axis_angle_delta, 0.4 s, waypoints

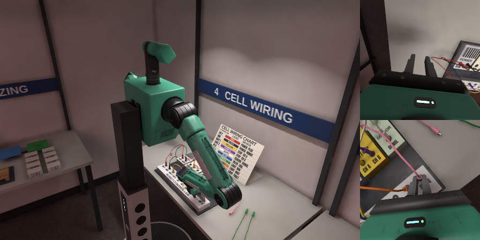R 217 -243 63, 45 -26 -86, -49 -87 0, 12. L 443 450 191, 0 0 -100, 0 -100 0, 27. Base. Camera -508 -1103 1089, 50 76 -42, 83 -55 -1

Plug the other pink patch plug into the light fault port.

right position: 0.0 -0.1 -0.2; rotation: 0.60 0.80 0.02 0.8; gripper: 2.7
left position: 0.1 0.0 0.0; rotation: 0.80 0.60 0.05 0.1
base: 0.0 0.0 0.0
